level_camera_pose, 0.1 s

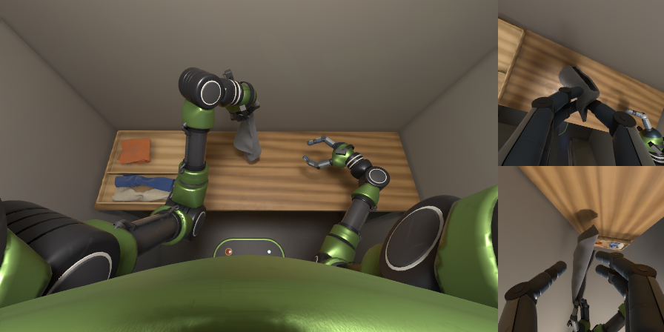R 228 717 381, -84 41 36, -25 30 -92, 42, tips 0 -30 145, 12 29 146, -12 29 147. L -14 550 426, 10 95 31, 95 -18 27, 0, tips 0 8 146, 12 -5 148, -12 -5 147. Base. Head 0 66. Camera 918, 0 91 41, 100 0 0
R557679345416541536475530408042t500500500i500500500m500500500 L497637357510595531595482527000t500500500i500500500m500500500 B500500500 E500500

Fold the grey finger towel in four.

Lt500470482i500525486m500522488
